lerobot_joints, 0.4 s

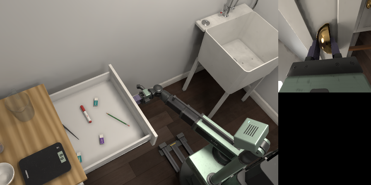R joints -18 84 101 92 -73 0, 606 361 40, -1 100 3, 0 3 -100, 33. Torso joints 325. Base. Camera -59 845 1409, 43 -33 -84, -50 -86 8
{"j1.pos": -17.7, "j2.pos": 84.3, "j3.pos": 100.6, "j4.pos": 91.6, "j5.pos": -73.0, "j6.pos": -0.5, "grip.pos": 35, "t1.pos": 325.3, "forward.pos": 0.0, "left.pos": 0.0, "turn_left.pos": 0.0}

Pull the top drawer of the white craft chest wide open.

{"j1.pos": -17.7, "j2.pos": 84.5, "j3.pos": 100.8, "j4.pos": 91.6, "j5.pos": -72.9, "j6.pos": -0.5, "grip.pos": 98, "t1.pos": 325.6, "forward.pos": 0.1, "left.pos": 0.0, "turn_left.pos": 0.0}
